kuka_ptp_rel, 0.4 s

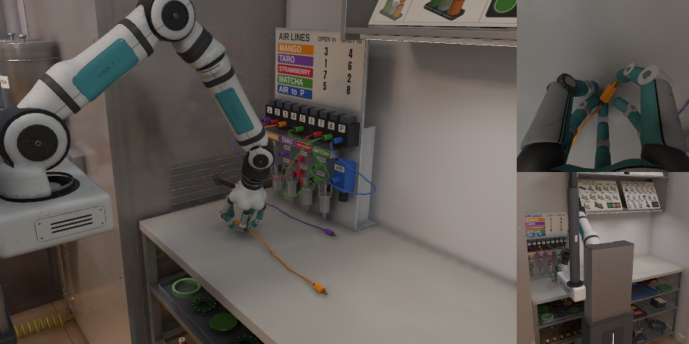R joints 2 46 104 37 38 -17, 575 74 31, -2 37 -93, 96 -26 -12, 28, tips 0 -24 145, 43 -14 146, 15 21 145, -9 13 147, -12 -4 147. Torso joints 764. Base. Camera -90 -938 594, 55 77 -32, 81 -59 0

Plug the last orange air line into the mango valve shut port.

PTP_REL {A1 5.75, A2 4.45, A3 -3.09, A4 11.94, A5 10.48, A6 -14.40}
GRIP(27.5)
